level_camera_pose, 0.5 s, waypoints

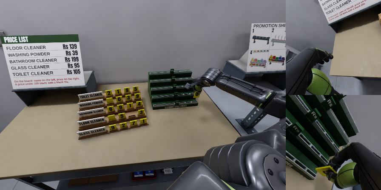R 342 453 566, 33 94 9, -12 -5 99, 1, tips 15 38 124, 24 54 126, 7 53 125, -10 43 56, -22 42 51. L -475 234 101, 0 100 0, 59 0 -81, 96, tips 15 12 123, 21 -106 124, 4 -106 125, -13 -107 122, -28 -104 102. Base. Head -36 40. Camera 569, 0 64 77, 100 0 0
R586613391533594509488495599001t500500500i500500500m500500500r500500500l500500500 L381558275500600500559500419096t500500500i500500500m500500500r500500500l500500500 B500500500 E500500

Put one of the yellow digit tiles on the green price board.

R586617391530595511485494599000t501508497i499495498m500496498r500499500l501500500
